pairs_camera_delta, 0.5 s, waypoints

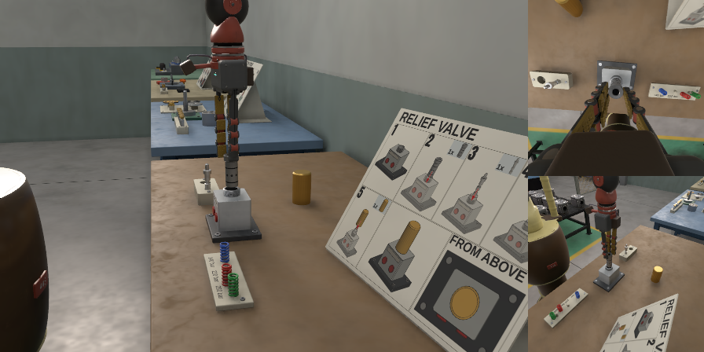R -68 -55 1026, 0 96 28, 33 26 -91, 30. Camera 1250, 0 -96 -27

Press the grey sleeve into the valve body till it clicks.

position x=+0 y=+12 z=+3 rotation rx=+0.0 ry=+0.1 rz=+0.0 grip=-9
